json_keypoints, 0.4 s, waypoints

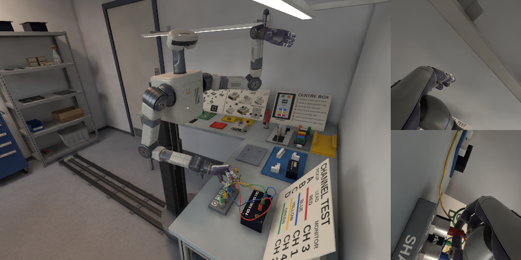R 474 -155 65, 87 -37 -31, 41 91 9, 0, tips 15 36 105, 18 58 108, 6 45 63, -11 43 56, -22 42 51. L 507 246 722, 34 -93 -14, -92 -36 16, 96, tips 15 12 123, 21 -106 124, 4 -106 125, -13 -107 122, -28 -104 102. Base. Camera 763 -825 722, -55 72 -43, 81 58 -6
{"right": {"points": [369.4, -111.1, 102.7, 470.3, -164.3, 64.0, 478.6, -146.2, 65.8], "thumb": [14.9, 36.4, 105.3], "index": [18.3, 57.9, 108.2], "middle": [6.1, 44.9, 63.0], "ring": [-10.5, 43.4, 55.8], "little": [-21.9, 41.6, 51.0]}, "left": {"points": [466.7, 357.4, 738.4, 454.1, 224.9, 731.6, 560.7, 266.5, 712.6], "thumb": [15.0, 12.0, 123.1], "index": [21.1, -105.6, 124.2], "middle": [4.0, -106.2, 125.3], "ring": [-12.6, -106.9, 121.5], "little": [-28.2, -104.4, 102.2]}, "base": [0.0, 0.0, 0.000]}

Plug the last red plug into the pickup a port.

{"right": {"points": [368.8, -112.6, 90.8, 469.1, -166.4, 51.5, 477.3, -148.2, 52.7], "thumb": [20.5, 56.0, 93.9], "index": [23.3, 36.7, 93.3], "middle": [6.1, 44.1, 63.6], "ring": [-10.8, 43.7, 55.3], "little": [-21.2, 40.8, 51.9]}, "left": {"points": [468.2, 355.9, 738.2, 455.6, 223.4, 731.3, 562.2, 265.0, 712.2]}, "base": [0.2, -0.1, 0.000]}
